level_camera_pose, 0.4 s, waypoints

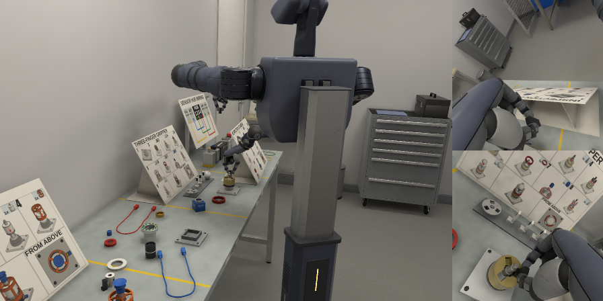R 33 534 1597, -3 100 0, -95 -3 30, 1, tips 15 35 123, 16 58 124, 7 45 63, -10 43 56, -22 42 51. L -22 262 1775, 0 100 0, -91 0 -42, 1, tips 15 -35 124, 16 -58 125, 6 -45 63, -10 -43 55, -22 -42 51. Base. Camera 632, 1 26 96, 100 -2 0
R508633649497600500405497530001t500500500i500500500m500500500r500500500l500500500 L495566694500600500409500458001t500500500i500500500m500500500r500500500l500500500 B500500500

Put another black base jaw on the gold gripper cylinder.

R508634649498600499404498529000t501509497i501491497l501499501 L495566694500600500409500458000t501490497i501510497
